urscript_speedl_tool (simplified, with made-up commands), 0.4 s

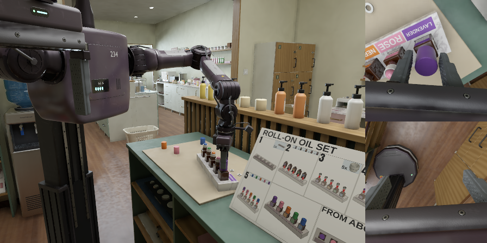R -165 52 266, 0 100 0, -43 0 -90, 110. L 159 371 858, 0 100 0, -32 0 -95, 39. Base. Camera 478, 0 23 97, 100 1 0

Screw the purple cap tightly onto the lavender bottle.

right: speedl(in_tool([-0.001, 0.000, -0.001, 0.00, 0.00, 0.00]), a=5)
right: rq_move(0)
left: speedl(in_tool([-0.002, -0.001, -0.001, 0.00, 0.01, -1.11]), a=5)
left: rq_move(164)
set_base([0.000, 0.000, 0.000])
